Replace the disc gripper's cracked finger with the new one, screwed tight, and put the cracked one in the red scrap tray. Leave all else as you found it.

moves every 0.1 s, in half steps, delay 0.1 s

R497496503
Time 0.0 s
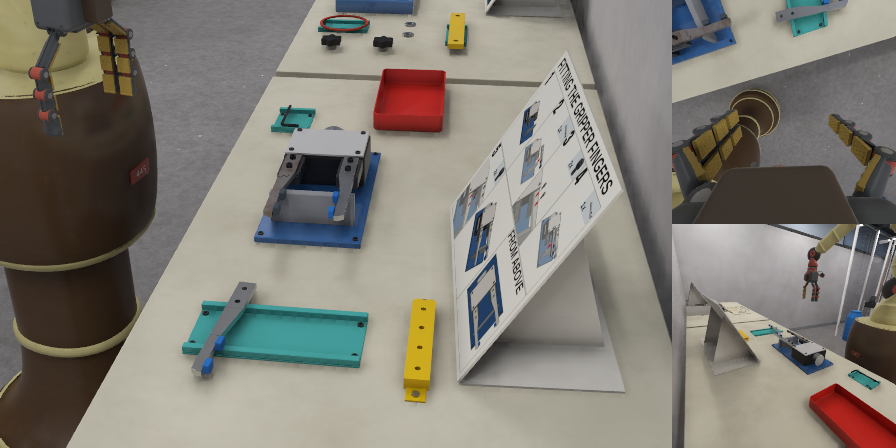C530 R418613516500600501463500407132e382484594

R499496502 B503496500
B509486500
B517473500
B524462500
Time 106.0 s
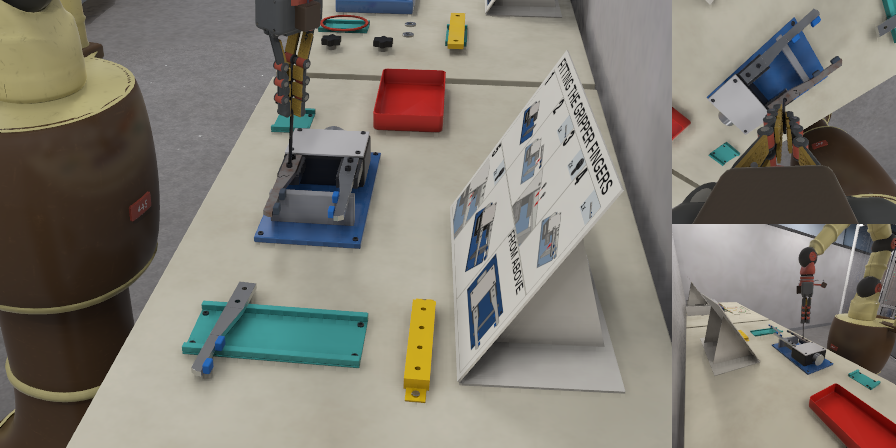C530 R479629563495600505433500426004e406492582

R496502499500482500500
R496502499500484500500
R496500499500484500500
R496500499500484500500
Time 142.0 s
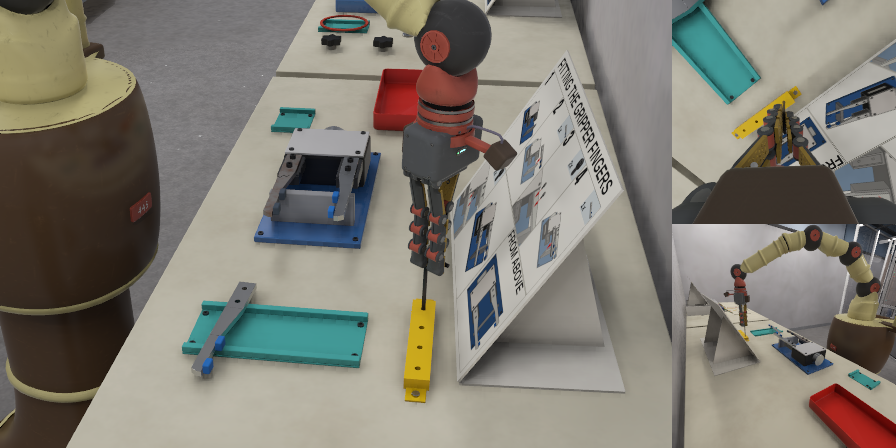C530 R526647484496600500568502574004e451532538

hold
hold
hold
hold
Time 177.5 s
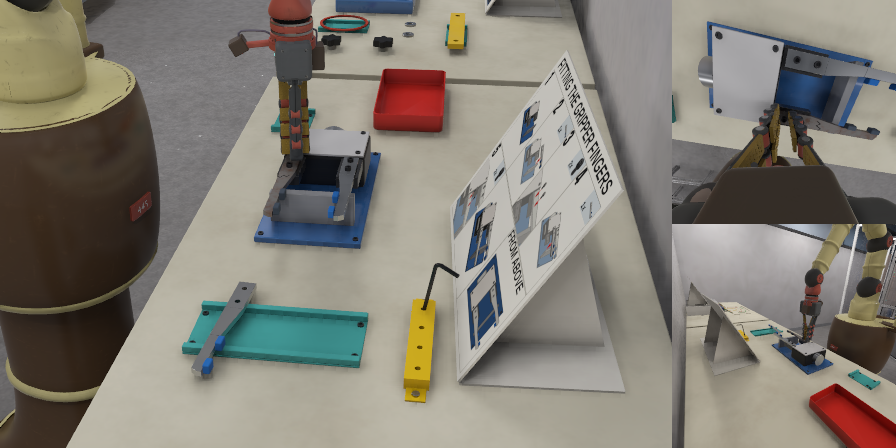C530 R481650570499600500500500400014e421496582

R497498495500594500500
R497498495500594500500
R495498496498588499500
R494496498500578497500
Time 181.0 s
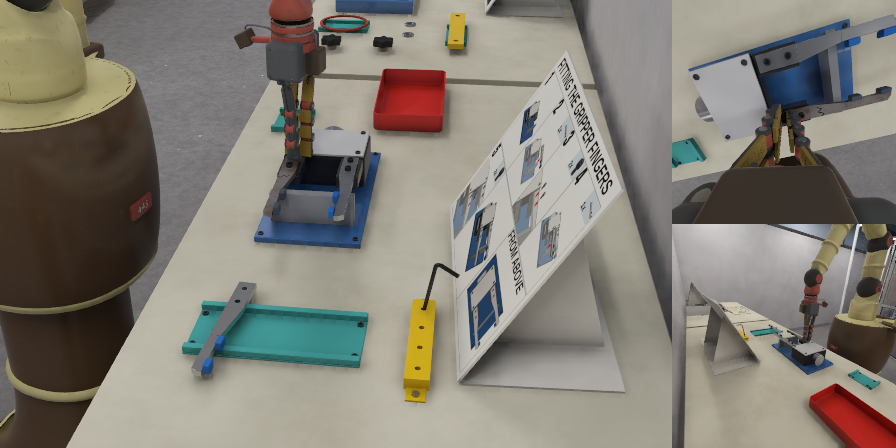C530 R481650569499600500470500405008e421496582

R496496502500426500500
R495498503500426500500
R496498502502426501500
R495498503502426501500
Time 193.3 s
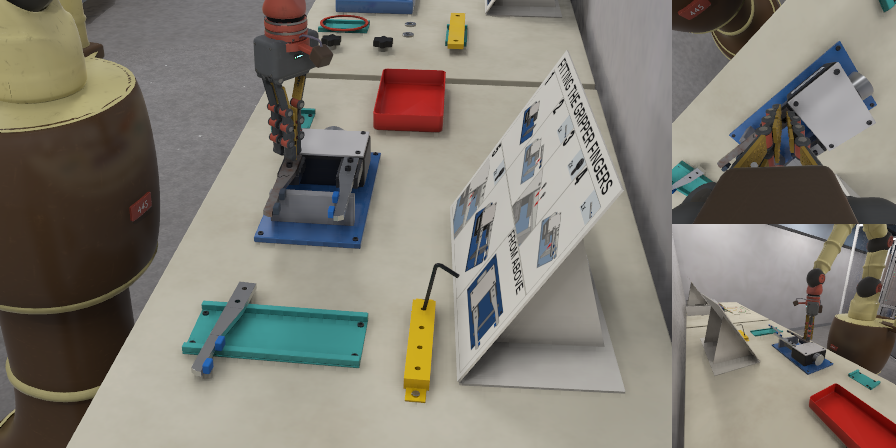C530 R478650571499600499568501573008e420495583

R498492496500458500500
R498492496501470498500
hold
R498492499498496499500
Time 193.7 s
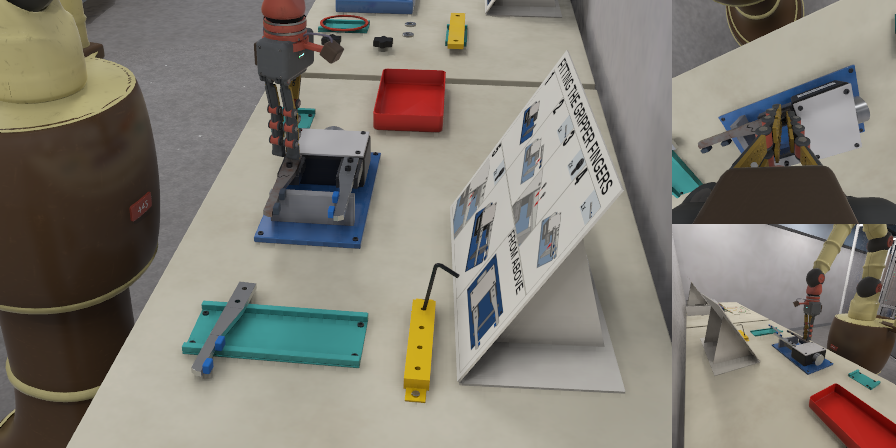C530 R478650570500600500545500589008e419495582

hold
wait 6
R497496500
hold
hold
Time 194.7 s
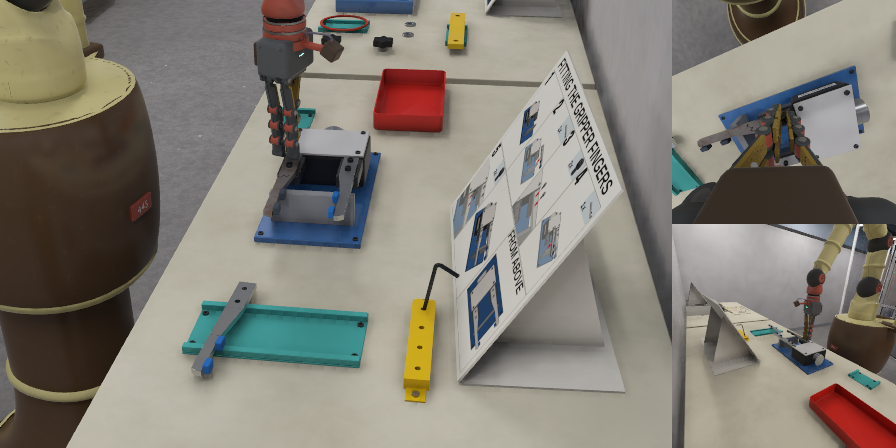C530 R478650570500600499544501590008e419495583

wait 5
R498498499500500500506
hold
hold
hold
hold
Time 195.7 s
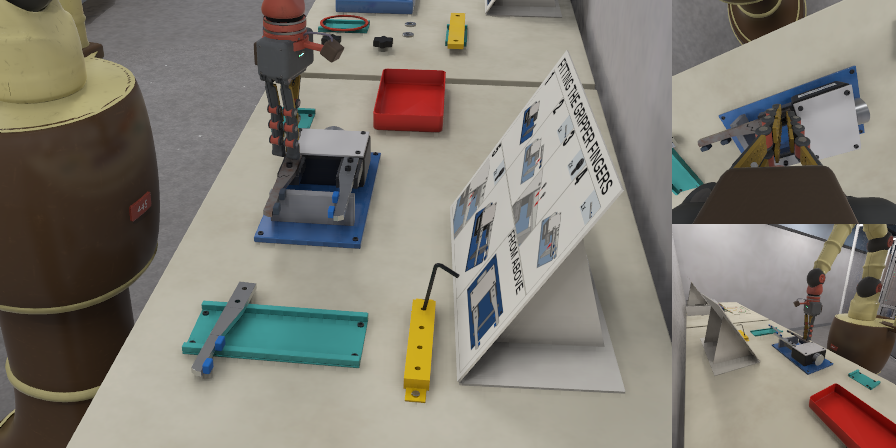C530 R478650570500600499544501590008e419495583

hold
hold
hold
hold
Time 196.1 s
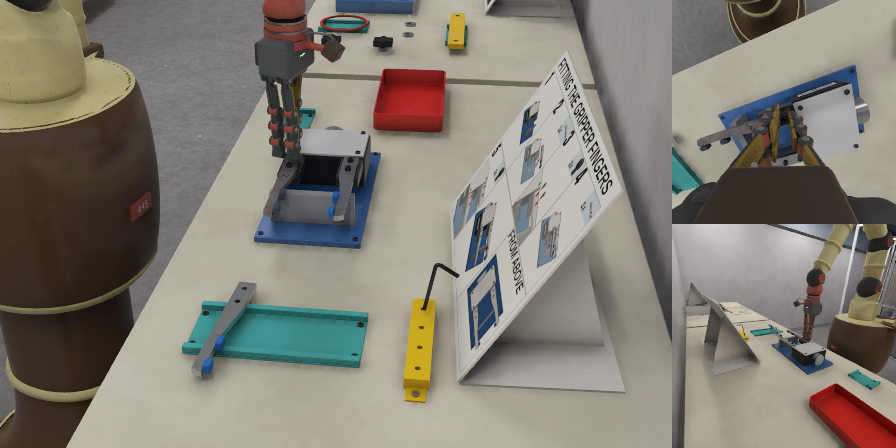C530 R479650570500600499544501590014e420495583

R496496499
R496496499500504500500
R498494499501516498500
R498494499501530498500
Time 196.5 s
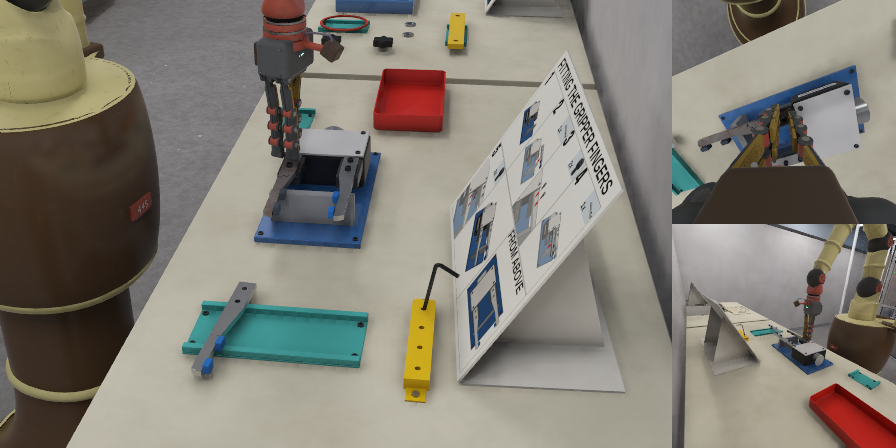C530 R478650570500600499545501589014e419495583

R500494500500546500500
R499496502500562500500
R500498503500578500500
R502498501500588500500
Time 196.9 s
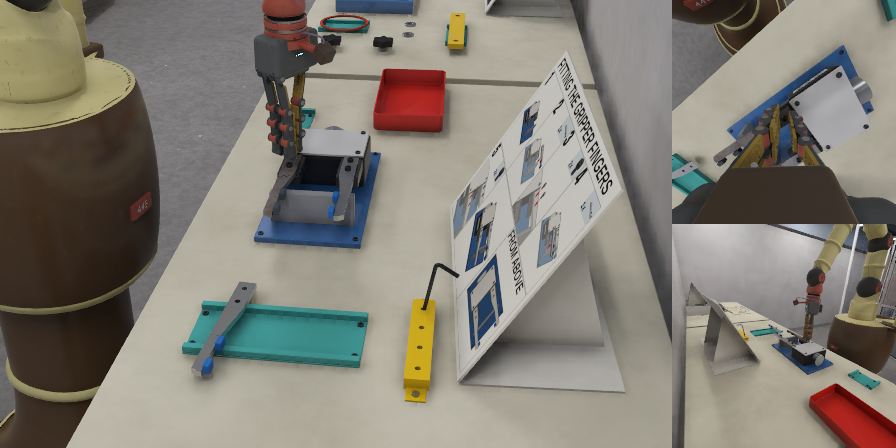C530 R479649571500600499572501570014e419495583

R503496500500594500500
R503496500500594500500
R503498500500594500500
R503498500500594500500
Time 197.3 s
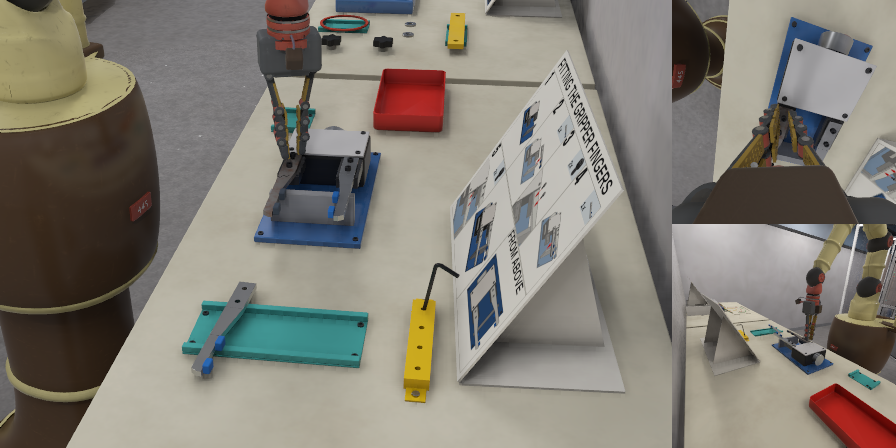C530 R480649571499600499600501509014e420495583

R501498498498594499500
R501498496498594499500
R501498496500594500500
R501498496501594498500
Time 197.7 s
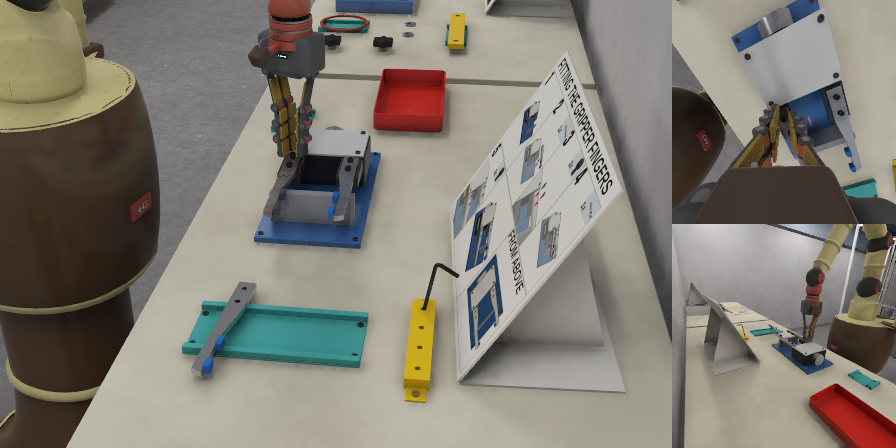C530 R480650571499600499582500442014e420495583

R499498494500594500500
R499498494500594500500
R499496494500594500500
R497496495500594500500
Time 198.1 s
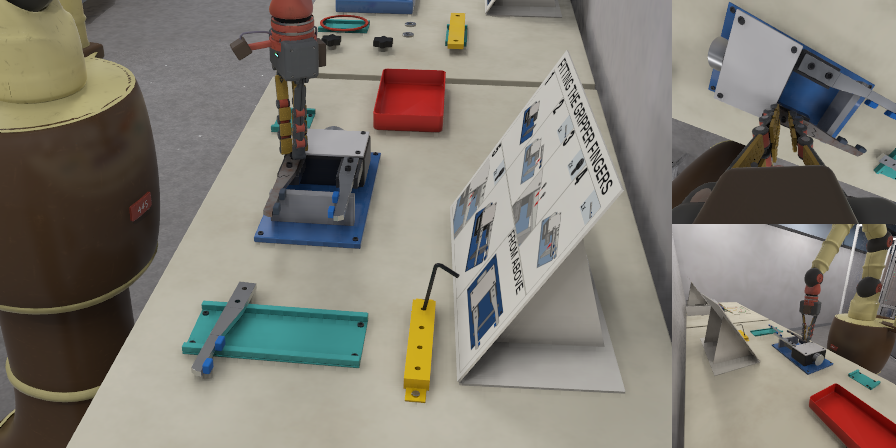C530 R481650570499600500525500403014e421496582

R495496493498594499500
R495498493498594499500
R495498496500594500500
R495498496500592500500
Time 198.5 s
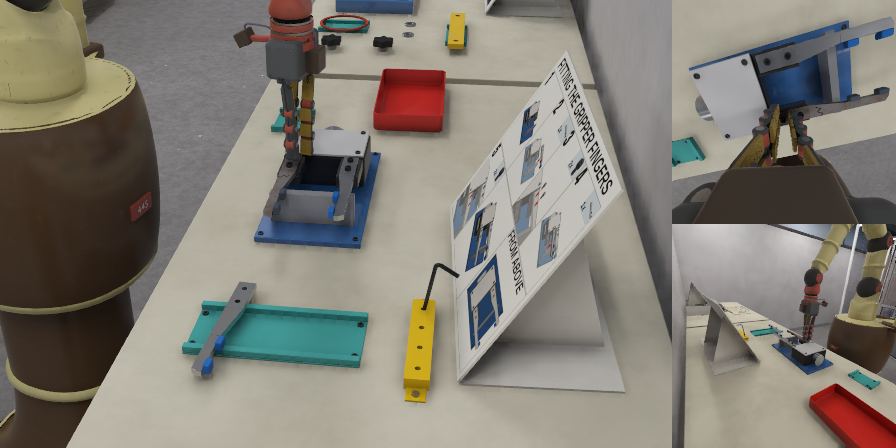C530 R481650569500600500456500410014e421496582

R495498496500582500500
R494498498501568498500
R494496498501552498500
R496496499500536500500
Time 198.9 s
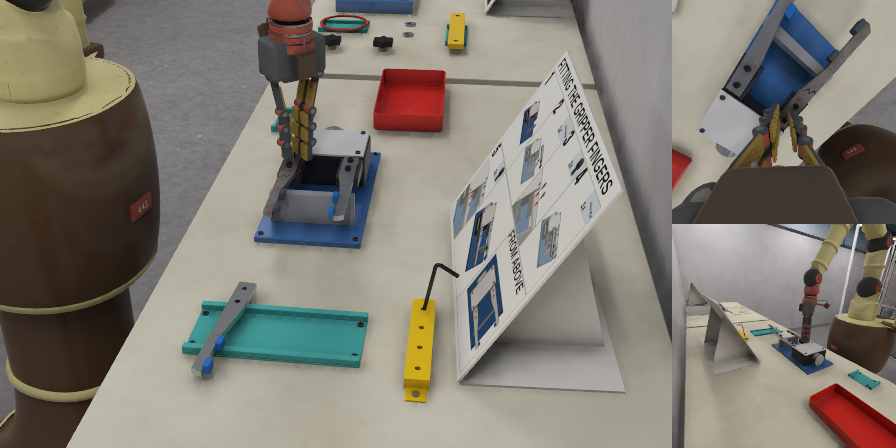C530 R480650568500600500413500451014e421496581

R498496499500518500500
hold
hold
hold
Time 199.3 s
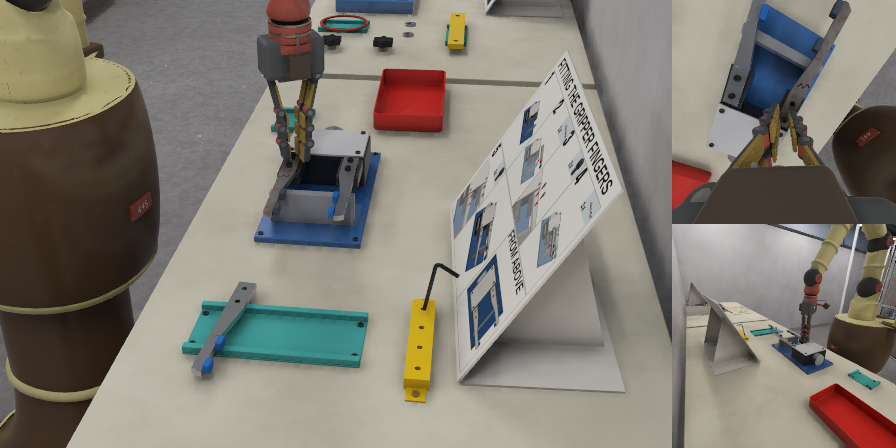C530 R480650568500600501406500467014e421496581

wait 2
R497500500498500499493
hold
R497498497500500500500
hold
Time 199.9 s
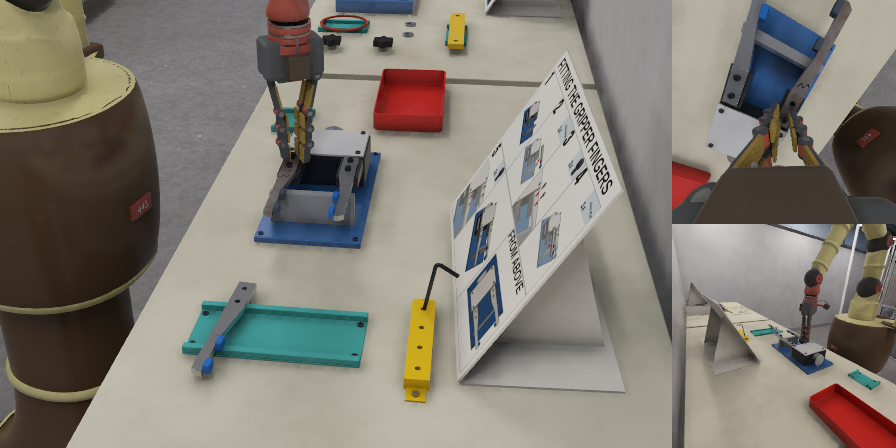C530 R480650569500600500406500466014e421496582

hold
hold
hold
hold
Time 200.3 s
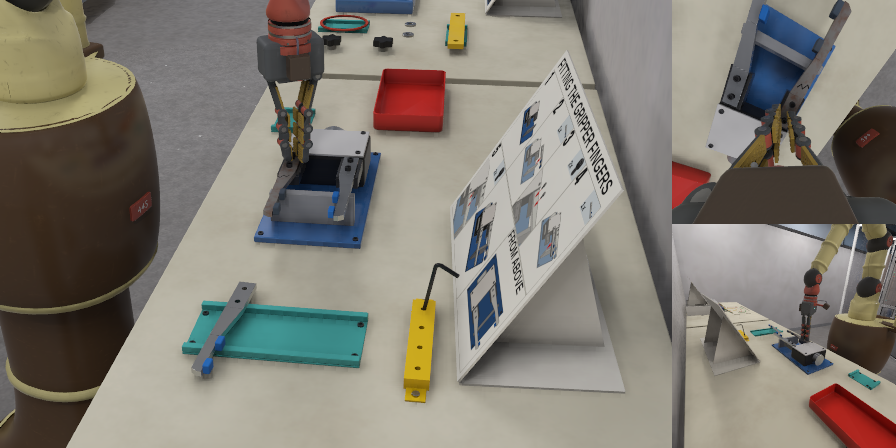C530 R480650568500600500406500466009e421496581

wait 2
R497496500500498500500
R497496500500490500500
R497496500500478500500
R499496502500464500500
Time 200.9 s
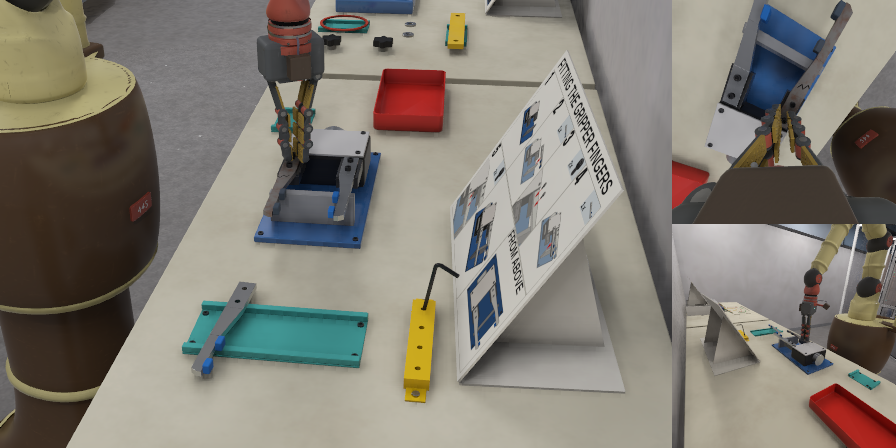C530 R480650568500600500407500464009e421496581

R499496502500452500500
R499496502500440500500
R499496502502430501500
R499496502502426501500
